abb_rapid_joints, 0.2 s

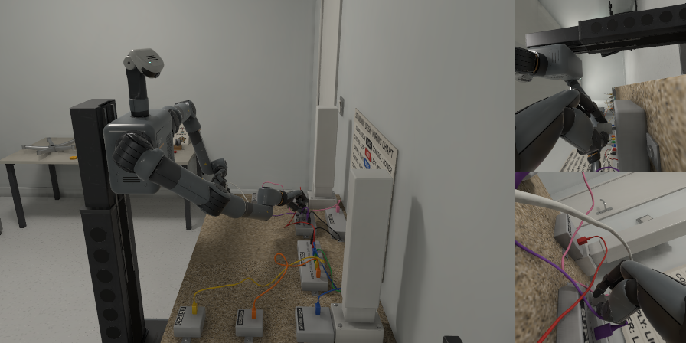R joints 57 4 -84 49 -34 -27 76, 654 207 59, 67 4 -74, 43 80 43, 0, tips 9 38 122, 24 58 126, 6 45 63, -14 43 56. L joints 16 94 -91 85 11 89 -40, 295 394 64, 61 -66 -44, 55 75 -37, 2, tips 16 -33 123, 24 -58 125, 6 -45 63, -14 -43 56. Torso joints 652. Base. Camera 497 -1399 808, -3 94 -34, 100 3 0
T_ROB_R: MoveAbsJ [56.6,3.9,-83.9,49.1,-33.7,-26.7,76.5], vmax, fine, tool0;
T_ROB_R: g_MoveTo 0.0;
T_ROB_R: Set_thumb [9.0,37.6,121.6];
T_ROB_R: Set_index [24.4,57.9,126.2];
T_ROB_R: Set_middle [5.6,45.0,63.1];
T_ROB_R: Set_ring [-13.6,42.8,56.3];
T_ROB_L: MoveAbsJ [15.9,93.9,-91.3,84.7,11.2,89.2,-40.0], vmax, fine, tool0;
T_ROB_L: g_MoveTo 2.3;
T_ROB_L: Set_thumb [15.9,-32.8,122.8];
T_ROB_L: Set_index [24.5,-57.8,125.0];
T_ROB_L: Set_middle [5.6,-45.3,63.0];
T_ROB_L: Set_ring [-13.6,-42.8,56.4];
Set_torso [652.2];
Set_base [0.0,0.0,0.0];

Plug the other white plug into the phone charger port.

T_ROB_R: MoveAbsJ [57.0,4.3,-83.5,48.7,-29.1,-24.7,75.1], vmax, fine, tool0;
T_ROB_R: Set_thumb [19.8,60.3,112.6];
T_ROB_R: Set_index [22.3,28.3,111.6];
T_ROB_R: Set_middle [5.6,45.1,63.1];
T_ROB_R: Set_ring [-13.4,42.3,56.3];
T_ROB_L: MoveAbsJ [16.0,93.8,-91.3,84.6,11.2,89.1,-39.8], vmax, fine, tool0;
T_ROB_L: g_MoveTo 0.0;
T_ROB_L: Set_thumb [22.3,-50.9,116.7];
T_ROB_L: Set_index [23.4,-39.5,116.9];
T_ROB_L: Set_middle [5.6,-45.3,62.9];
T_ROB_L: Set_ring [-13.5,-42.8,56.4];
